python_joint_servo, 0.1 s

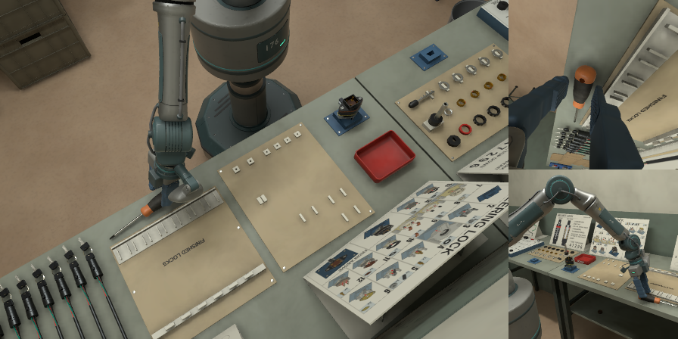R joints 58 49 89 -27 29 63, 344 -607 35, -5 -34 -94, 99 -15 0, 41. Torso joints 165. Camera 792 -682 964, -33 28 -90, 72 69 -5
arm.servo_j([1.015, 0.854, 1.556, -0.475, 0.501, 1.098])
arm.gripper.move(0.041)
torso.move(0.165)

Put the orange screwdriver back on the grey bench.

arm.servo_j([1.013, 0.775, 1.587, -0.438, 0.547, 1.056])
